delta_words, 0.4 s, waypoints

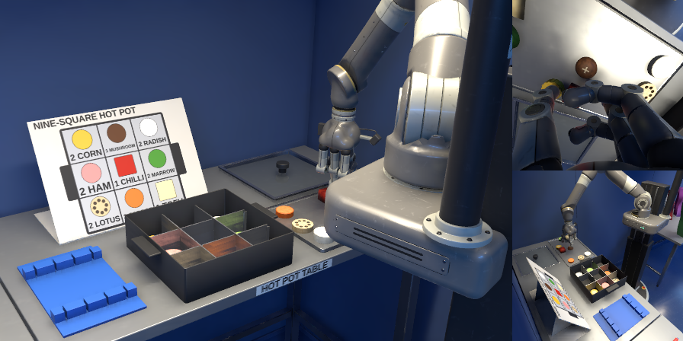R 230 635 1459, -1 100 -2, -52 -2 -85, 73, tips 0 -82 178, 30 -26 118, 0 14 190, -30 -25 119. Base. Camera 725, 1 38 92, 100 -3 0

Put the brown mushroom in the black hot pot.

R right 0 close 5t500506503i501500500m500501500r500500500
